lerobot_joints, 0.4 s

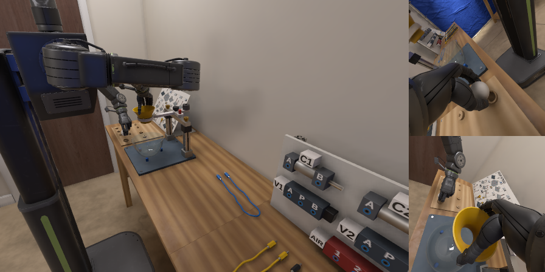R joints 83 9 -100 116 49 -57 62, 340 156 263, -7 6 -100, 52 86 1, 81, tips 14 -20 98, 18 96 100, 3 95 103, -11 94 100, -23 86 87. L joints 58 82 -112 94 138 -41 -121, 282 387 58, 0 0 -100, 2 100 0, 37, tips 13 -12 105, 20 -62 105, 6 -63 105, -8 -36 48, -18 -34 43. Torso joints 848. Base. Camera 59 -813 590, 50 75 -44, 83 -55 2
{"right_j1.pos": 83.1, "right_j2.pos": 8.6, "right_j3.pos": -100.2, "right_j4.pos": 116.0, "right_j5.pos": 48.6, "right_j6.pos": -57.0, "right_j7.pos": 62.3, "right_grip.pos": 100, "right_thumb_x.pos": 13.8, "right_thumb_y.pos": -20.3, "right_thumb_z.pos": 98.3, "right_index_x.pos": 17.9, "right_index_y.pos": 96.2, "right_index_z.pos": 100.5, "right_middle_x.pos": 3.1, "right_middle_y.pos": 95.1, "right_middle_z.pos": 102.8, "right_ring_x.pos": -10.8, "right_ring_y.pos": 94.3, "right_ring_z.pos": 100.0, "right_little_x.pos": -23.0, "right_little_y.pos": 85.8, "right_little_z.pos": 86.8, "left_j1.pos": 58.0, "left_j2.pos": 81.8, "left_j3.pos": -112.4, "left_j4.pos": 93.7, "left_j5.pos": 138.0, "left_j6.pos": -41.1, "left_j7.pos": -120.7, "left_grip.pos": 46, "left_thumb_x.pos": 12.8, "left_thumb_y.pos": -12.3, "left_thumb_z.pos": 104.6, "left_index_x.pos": 19.9, "left_index_y.pos": -62.1, "left_index_z.pos": 105.4, "left_middle_x.pos": 5.7, "left_middle_y.pos": -62.6, "left_middle_z.pos": 105.1, "left_ring_x.pos": -8.1, "left_ring_y.pos": -36.2, "left_ring_z.pos": 47.6, "left_little_x.pos": -18.3, "left_little_y.pos": -34.5, "left_little_z.pos": 43.2, "t1.pos": 848.3, "forward.pos": 0.0, "left.pos": 0.0, "turn_left.pos": 0.0}

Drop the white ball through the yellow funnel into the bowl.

{"right_j1.pos": 84.8, "right_j2.pos": 9.7, "right_j3.pos": -98.9, "right_j4.pos": 117.1, "right_j5.pos": 51.3, "right_j6.pos": -57.4, "right_j7.pos": 61.3, "right_grip.pos": 100, "right_thumb_x.pos": 12.7, "right_thumb_y.pos": -27.4, "right_thumb_z.pos": 93.0, "right_index_x.pos": 17.9, "right_index_y.pos": 104.0, "right_index_z.pos": 94.8, "right_middle_x.pos": 3.1, "right_middle_y.pos": 104.5, "right_middle_z.pos": 95.9, "right_ring_x.pos": -10.8, "right_ring_y.pos": 102.8, "right_ring_z.pos": 94.3, "right_little_x.pos": -23.6, "right_little_y.pos": 95.9, "right_little_z.pos": 79.2, "left_j1.pos": 67.0, "left_j2.pos": 93.5, "left_j3.pos": -104.3, "left_j4.pos": 112.8, "left_j5.pos": 121.6, "left_j6.pos": -49.6, "left_j7.pos": -96.7, "left_grip.pos": 28, "left_thumb_x.pos": 13.0, "left_thumb_y.pos": -22.4, "left_thumb_z.pos": 103.6, "left_index_x.pos": 19.6, "left_index_y.pos": -57.4, "left_index_z.pos": 104.5, "left_middle_x.pos": 5.5, "left_middle_y.pos": -58.3, "left_middle_z.pos": 104.1, "left_ring_x.pos": -8.2, "left_ring_y.pos": -35.7, "left_ring_z.pos": 48.1, "left_little_x.pos": -18.1, "left_little_y.pos": -34.5, "left_little_z.pos": 43.0, "t1.pos": 848.4, "forward.pos": 0.1, "left.pos": 0.1, "turn_left.pos": 0.0}
